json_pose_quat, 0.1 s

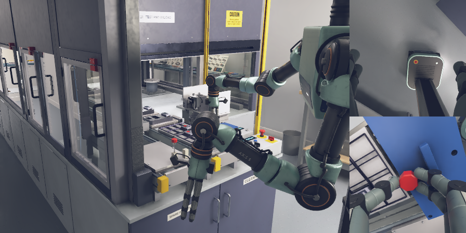R 494 -625 285, 0 0 -100, -47 88 0, 21, tips 0 -20 145, 12 17 147, -12 19 147. L 428 230 310, 13 1 -99, 2 -100 0, 126, tips 0 75 145, 12 -74 147, -12 -74 147. Base. Camera 278 989 798, 25 -92 -29, -97 -26 0
{"right": {"position": [0.494, -0.625, 0.285], "rotation": [0.001, 0.244, -0.970, -0.001], "gripper": 0.021, "thumb": [0.000, -0.020, 0.145], "index": [0.012, 0.017, 0.147], "middle": [-0.012, 0.019, 0.147]}, "left": {"position": [0.428, 0.230, 0.310], "rotation": [0.003, -0.998, -0.008, -0.065], "gripper": 0.126, "thumb": [0.000, 0.075, 0.145], "index": [0.012, -0.074, 0.147], "middle": [-0.012, -0.074, 0.147]}, "base": [0.000, 0.000, 0.000]}

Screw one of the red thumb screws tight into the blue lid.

{"right": {"position": [0.494, -0.626, 0.285], "rotation": [0.001, 0.009, -1.000, -0.002], "gripper": 0.002, "thumb": [0.000, 0.001, 0.138], "index": [0.012, 0.004, 0.142], "middle": [-0.012, 0.002, 0.141]}, "left": {"rotation": [0.002, -0.998, -0.008, -0.065]}}
